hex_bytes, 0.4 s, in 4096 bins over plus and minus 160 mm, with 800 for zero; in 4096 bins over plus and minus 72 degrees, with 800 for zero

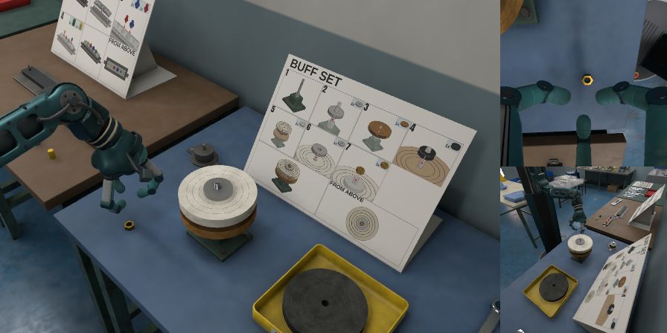R -231 642 642, 0 100 -1, -97 0 -24, 34, tips 0 -26 136, 21 12 136, -22 13 136. Base. Camera 726, 1 65 76, 100 -2 0

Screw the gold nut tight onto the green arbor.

8058049EA800800800C0D800800800800800800800800800800800800
